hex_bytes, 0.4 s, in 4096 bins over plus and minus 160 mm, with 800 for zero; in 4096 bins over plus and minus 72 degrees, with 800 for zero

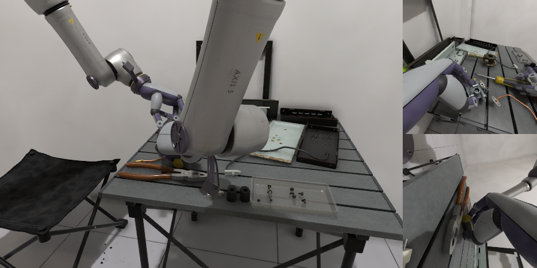R -46 303 555, 8 69 72, -95 -17 27, 24, tips 14 30 137, 24 72 139, 6 70 138, -11 31 88. L -82 297 710, 19 78 -59, -95 0 -30, 30, tips 17 -29 136, 24 -73 137, 6 -79 137, -11 -28 70. Camera 320, 0 40 91, 100 1 0

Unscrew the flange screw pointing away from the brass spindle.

7BD80A7B0800800800F028068447EA7FD7E68008007D87EF8007FA7E2800800800800800800DAF7FF7E87F480080080080080E7F8800800800
